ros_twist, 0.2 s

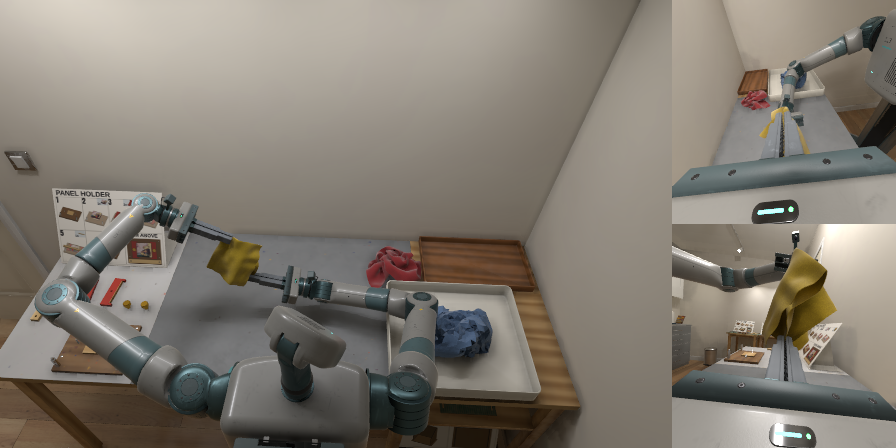R 557 231 181, 0 97 24, 100 1 -4, 2. L 569 283 353, -4 -91 -41, -100 2 4, 3. Base. Camera -355 -85 1349, 71 2 -70, 5 -100 2

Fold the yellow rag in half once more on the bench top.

right_twist: {linear: {x: -0.002, y: -0.009, z: -0.001}, angular: {x: -0.01, y: 0.07, z: -0.04}}
right_gripper: {position: 0.000}
left_twist: {linear: {x: 0.000, y: 0.000, z: 0.000}, angular: {x: 0.00, y: 0.00, z: 0.00}}
left_gripper: {position: 0.000}
cmd_vel: {linear: {x: 0.000, y: 0.000}, angular: {z: 0.00}}
